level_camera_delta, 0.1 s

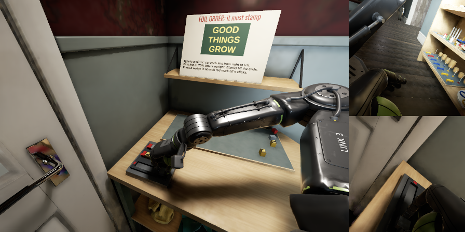R -41 405 309, 0 100 -1, -93 1 37, 6, tips 15 33 124, 15 62 126, 7 45 63, -10 43 56, -22 41 51. L -307 897 -331, -18 56 -81, -96 7 26, 96, tips 15 12 123, 21 -106 124, 4 -106 125, -13 -107 122, -28 -104 102. Base. Head -26 31. Camera 1298, 0 51 86, 100 0 0

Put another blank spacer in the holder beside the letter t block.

R500493500500500500506t500494500i500505500m500500501r500500500l501500500 L500500500 B500500500
